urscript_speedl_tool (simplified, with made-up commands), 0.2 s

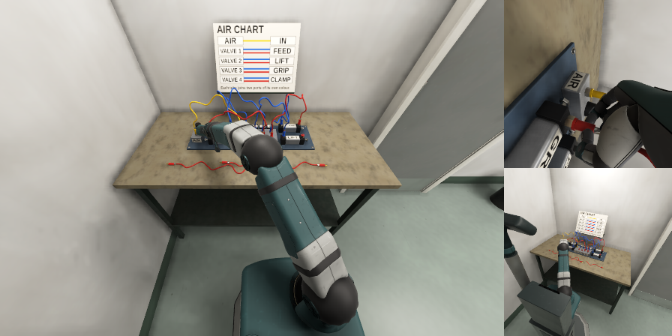R -227 551 746, 16 60 78, -98 -1 21, 0, tips 16 36 105, 18 58 108, 6 45 63. Base. Head 0 49. Camera 1474, 0 75 66, 100 0 0

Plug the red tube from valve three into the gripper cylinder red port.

speedl(in_tool([-0.046, 0.006, -0.032, 0.00, 0.00, 0.00]), a=5)
rq_move(255)
set_thumb([0.000, 0.000, 0.000])
set_index([0.000, 0.000, 0.000])
set_middle([0.000, 0.000, 0.000])
set_base([0.000, 0.000, 0.00])
set_head([0.00, 0.00])
